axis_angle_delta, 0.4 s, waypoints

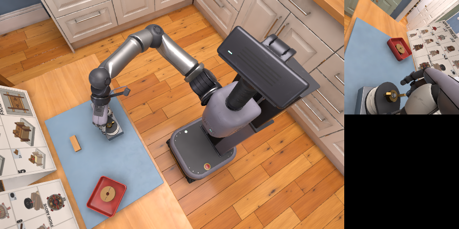R 503 -185 907, 0 0 -100, 64 77 0, 42, tips 13 2 104, 12 77 106, 5 37 63, -8 34 56. Base. Camera 442 142 1640, -23 -31 -92, -87 49 6

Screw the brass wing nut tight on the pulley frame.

position: -0.1 0.1 -0.5; gripper: 3.3; thumb: -0.1 0.7 0.0; index: 0.0 -0.6 0.0; middle: 0.0 0.0 0.0; ring: 0.0 0.0 0.0
base: 0.0 0.0 0.0
